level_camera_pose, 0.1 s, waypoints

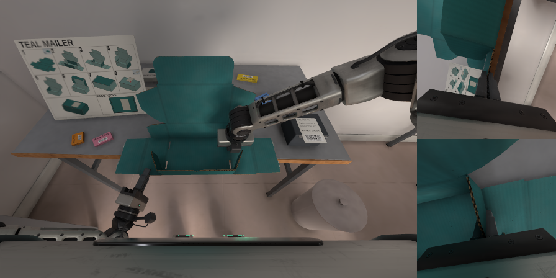R 83 501 299, -1 98 21, 100 0 3, 2. L -218 517 204, 23 0 97, 0 100 0, 2. Base. Head 0 56. Camera 519, 0 83 56, 100 0 0
R521625325499598521600500503002 L445629301523500597500600500002 B500500500 E500500

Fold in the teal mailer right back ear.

R521626325500598521600499502000 L445629301523500597500600500000
